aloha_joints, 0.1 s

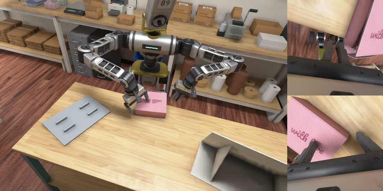R joints 96 26 -95 89 -69 75 14, 447 -22 58, -13 31 -94, 71 -64 -31, 107. L joints 89 68 -87 127 -78 74 -120, 346 180 53, 0 -35 -94, 4 -93 35, 15. Torso joints 348. Base. Camera 1106 27 750, -73 -4 -68, -11 99 7
[1.548, 1.180, -1.521, 2.212, -1.369, 1.292, -2.093, 0.14, 1.669, 0.451, -1.663, 1.554, -1.210, 1.306, 0.241, 0.97, 0.348, 0.000, 0.000, 0.000]

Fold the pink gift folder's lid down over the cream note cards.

[1.579, 1.145, -1.523, 2.348, -1.380, 1.403, -1.903, 0.21, 1.664, 0.368, -1.661, 1.440, -1.201, 1.395, 0.067, 0.97, 0.348, 0.000, 0.000, 0.000]
